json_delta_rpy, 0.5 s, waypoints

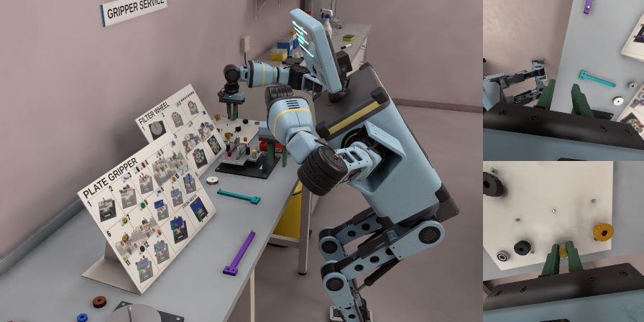R 585 -481 27, 1 0 -100, 97 -24 1, 15. L 350 270 172, -1 1 -100, 97 -24 -1, 32. Base. Camera 321 1596 828, 10 -89 -44, -99 -10 -1

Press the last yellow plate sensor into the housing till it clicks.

{"right": {"position": {"x": -0.1, "y": -0.1, "z": 17.0}, "grip": 0.00}}
